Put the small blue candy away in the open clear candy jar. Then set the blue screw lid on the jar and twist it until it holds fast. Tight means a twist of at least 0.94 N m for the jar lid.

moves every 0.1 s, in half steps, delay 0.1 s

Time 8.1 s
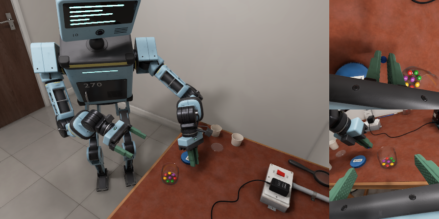C534 R481651408589531466464500407110e384677469 L539671405519590462438481424013e541647496

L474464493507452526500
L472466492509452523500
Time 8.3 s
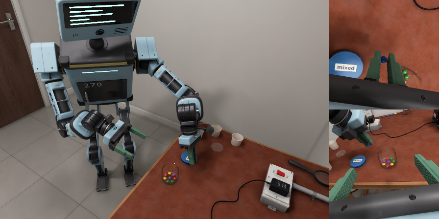C534 R481651408589531466464500407110e384677469 L536667404516593467455477414013e538646491

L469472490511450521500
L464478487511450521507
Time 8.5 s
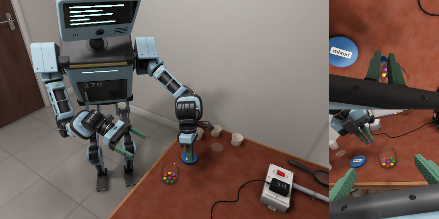C534 R481651408589531466464500407110e384677469 L534664403514595472469477408013e536645488

L460486484512448519500e476466459
L459492486513448517507e488456466
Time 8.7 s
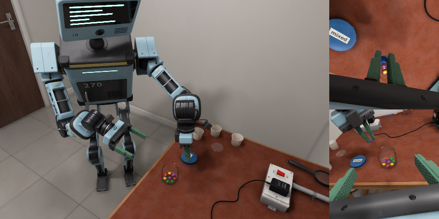C534 R481651408589531466464500407110e384677469 L529661401510597479495480402012e531641480

L459496486512448515500e487456468
L457502482512448515500e483456468
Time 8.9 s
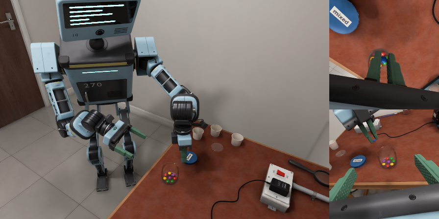C534 R481651408589531466464500407110e384678469 L524661400507599486515485402012e530636477

L456506484513448513500e479460470
L460510489512452510500e477470473
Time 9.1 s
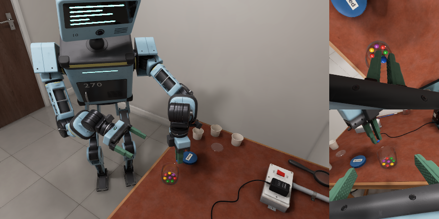C534 R481651408589531466464500407110e384677469 L520661398505600492535491407012e528631473

L470512491511462509500e476482478
L481510493508472505500
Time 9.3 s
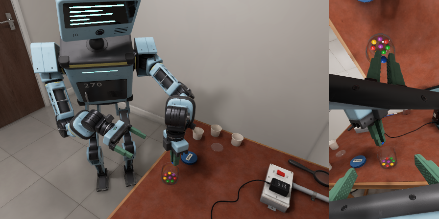C534 R481651408589531466464500407110e384677469 L515662397502600497551497414012e525629471

L489508495503484502500
hold
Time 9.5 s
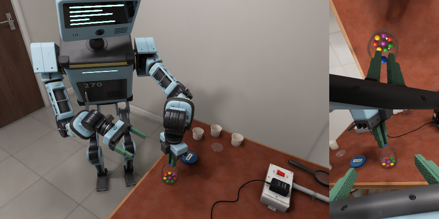C534 R481651408589531466464500407110e384677469 L514663396500600500558500419012e523629470

hold
hold
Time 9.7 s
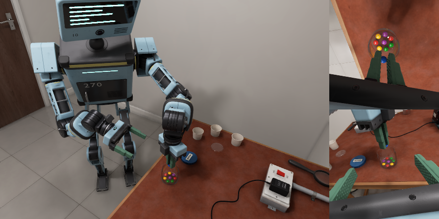C534 R481651408589531466464500407110e384677469 L513664396500600500559500419012e523629470

L502520501
L503542502
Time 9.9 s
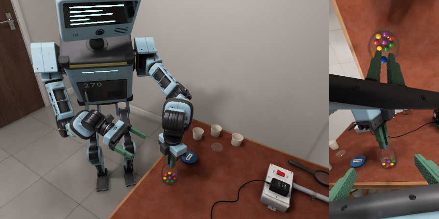C534 R481651408589531466464500407110e384677469 L514665396500600500559500419012e523630470

L503558502
L503562502
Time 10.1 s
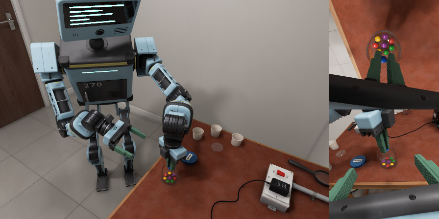C534 R481651408589531466464500407110e384677469 L514671396500600500559500419012e523633471

L501552503
L499534502500500500515
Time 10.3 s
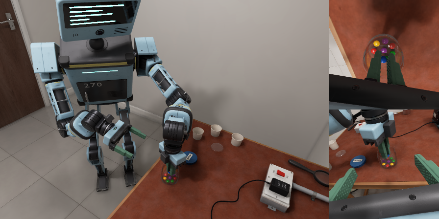C534 R481651408589531466464500407110e384677469 L514677396500600500559500419012e523636472

L497518501500500500507
hold
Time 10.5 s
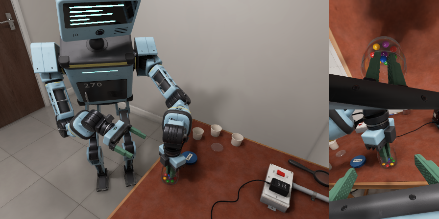C534 R481651408589531466464500407110e384677469 L514679396500600500559500419024e523637472

hold
hold
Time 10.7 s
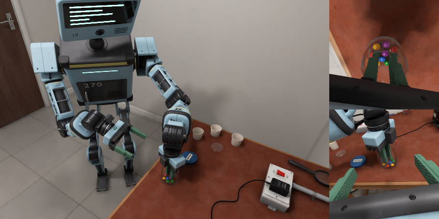C534 R481651408589531466464500407110e384677469 L514680396500600500559500419019e523637472

hold
hold
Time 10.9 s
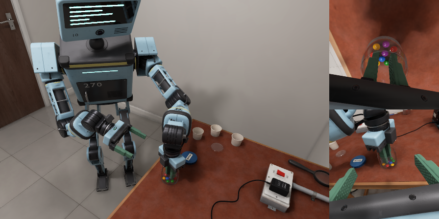C534 R481651408589531466464500407110e384677469 L514679396500600500559500419019e523637472

hold
hold
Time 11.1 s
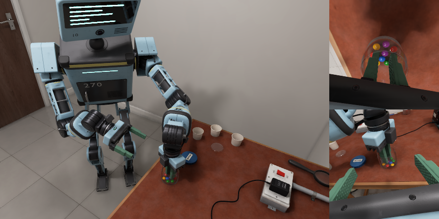C534 R481651408589531466464500407110e384677469 L514679396500600500559500419019e523637472

hold
hold
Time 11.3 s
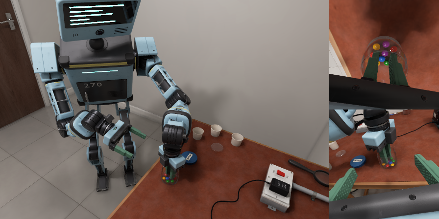C534 R481651408589531466464500407110e384677469 L514679396500600500559500419019e523637472

hold
L500476500500496500500
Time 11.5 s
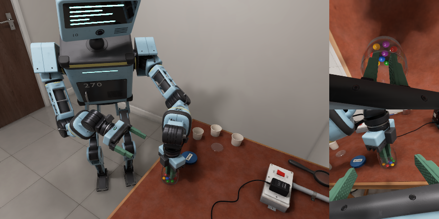C534 R481651408589531466464500407110e384677469 L514679396500600500559500419019e523637472

L500454500500488500500
L500446500500470500500
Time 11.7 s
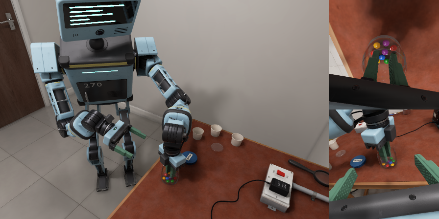C534 R481651408589531466464500407110e384677469 L514674396500600500562500422019e523635472

L502450501500452500500
L507452507500444500500
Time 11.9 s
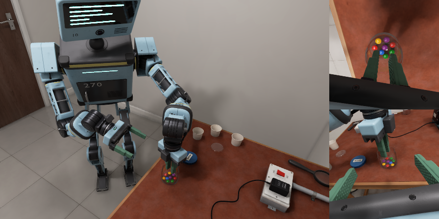C534 R481651408589531466464500407110e384677469 L514669397500600500575500434019e523633471

L514456516500442500500e524478508
L525472528500440500500e546474522
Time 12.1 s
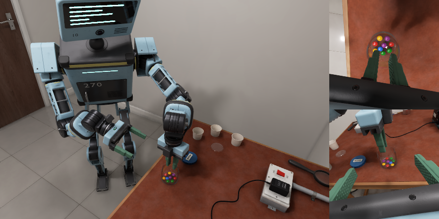C534 R481651408589531466465500407110e384677469 L515664398500600500588499452019e525631472

L533486537502440501540e555478532
L534496543502440501540e559482542
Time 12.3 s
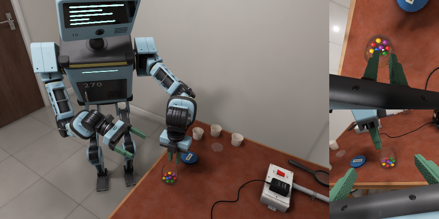C534 R481651408589531466465500407110e384677469 L519662402501600500596499473023e531629475

L532498544500440500540e559476545
L533498545499440502540e556478547
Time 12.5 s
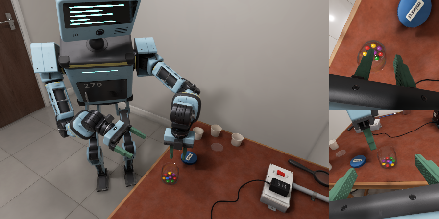C534 R481651408589531466465500407110e384678469 L522662407501600500600499495052e538626480

L537500547501440503540e547490546
L535504546502440501530e535504541
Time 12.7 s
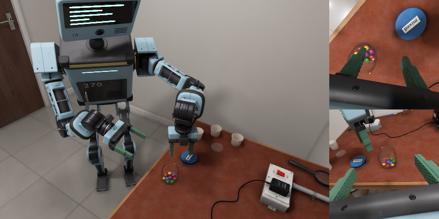C534 R481651408589531466465500407110e384677469 L526662412500600500598500518081e543625485

L534510543502440501500e531510541
L532516539500440500500
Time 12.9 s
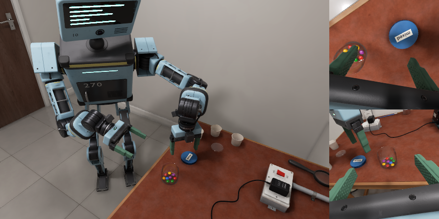C534 R481651408589531466465500406110e384677469 L530663417500600500592500540096e546626490

L531524534500440500500
L525534528500442500500
